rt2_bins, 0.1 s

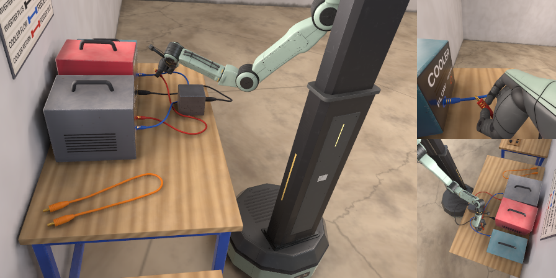R 571 511 888, 30 36 -88, 77 -64 0, 3, tips 23 39 129, 24 68 130, 8 54 76, -14 51 68. Base. Camera -962 942 1725, 71 -34 -61, -37 -92 8

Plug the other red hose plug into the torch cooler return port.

0 138 127 128 128 128 134 255 128 128 128 128 128 128 128 128 128 128 128 128 128 128 128
